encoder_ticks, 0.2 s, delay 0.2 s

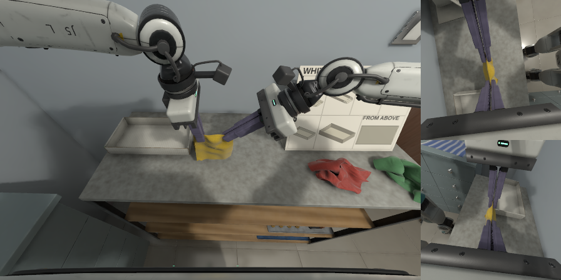R joints 110 53 -110 115 -58 41 -44, 436 -52 1046, 10 69 -71, 99 -2 12, 3. L joints 118 25 -107 106 -72 69 -15, 437 29 1043, 13 -16 -98, -99 2 -14, 4. Torso joints 387. Base. Head 0 49. Camera 149 0 1353, 66 0 -75, 0 -100 0
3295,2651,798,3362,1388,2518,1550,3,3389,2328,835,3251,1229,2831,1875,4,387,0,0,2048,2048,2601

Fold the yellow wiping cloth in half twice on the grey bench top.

3308,2700,800,3453,1421,2559,1630,4,3380,2331,871,3293,1323,2873,1909,0,387,0,0,2048,2050,2600
